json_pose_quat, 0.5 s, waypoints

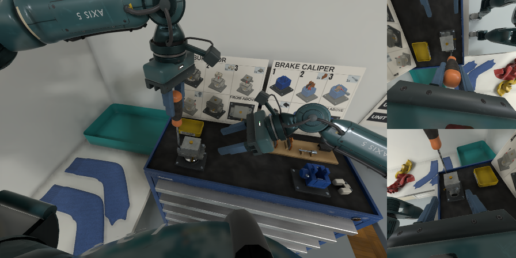R 431 13 127, -3 83 -55, 100 4 0, 66. L 414 147 232, 1 0 -100, -95 30 -1, 29. Base. Head 15 44. Camera 108 20 474, 70 18 -70, 25 -97 0
{"right": {"position": [0.431, 0.013, 0.127], "rotation": [0.339, -0.610, -0.636, -0.329], "gripper": 0.066}, "left": {"position": [0.414, 0.147, 0.232], "rotation": [0.004, -0.592, 0.806, -0.003], "gripper": 0.029}, "base": [0.000, 0.000, 0.000], "head": [0.254, 0.770]}

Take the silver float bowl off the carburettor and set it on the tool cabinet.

{"right": {"rotation": [0.338, -0.613, -0.635, -0.328]}, "left": {"position": [0.412, 0.146, 0.229], "rotation": [0.005, -0.942, 0.335, -0.009], "gripper": 0.000}}
